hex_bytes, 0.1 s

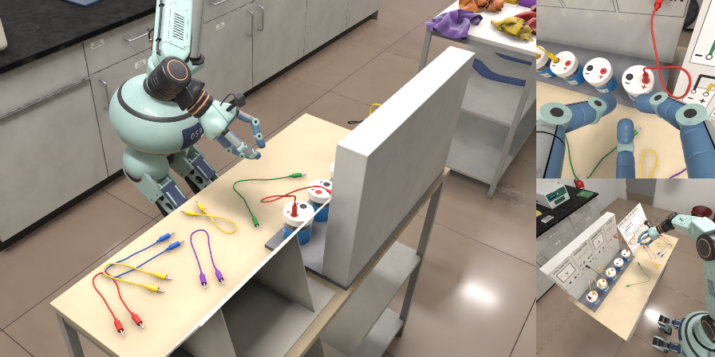R -14 734 1057, 75 66 -12, -56 51 -65, 22, tips 0 -19 146, 17 10 147, -16 9 147. Base. Camera 984, 1 61 79, 100 -2 0

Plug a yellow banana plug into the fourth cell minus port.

79181F7E77F6779761D92800800800800800800800800800800800800
